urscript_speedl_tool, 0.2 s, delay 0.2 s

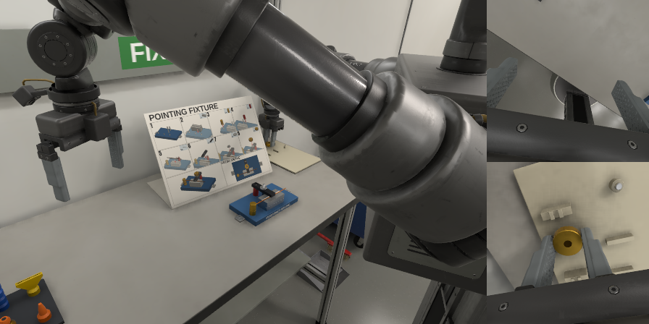R 136 548 1267, 0 100 0, 68 0 -73, 31. L -247 273 461, 0 100 0, 38 0 93, 110. Base. Camera 575, 2 46 89, 100 -4 0

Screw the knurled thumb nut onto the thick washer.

speedl(in_tool([-0.042, 0.197, -0.087, 0.00, 0.01, -0.55]), a=5) # right
rq_move(255) # right
speedl(in_tool([0.000, 0.000, 0.000, 0.00, 0.00, 0.00]), a=5) # left
rq_move(0) # left
set_base([0.000, 0.000, 0.00])
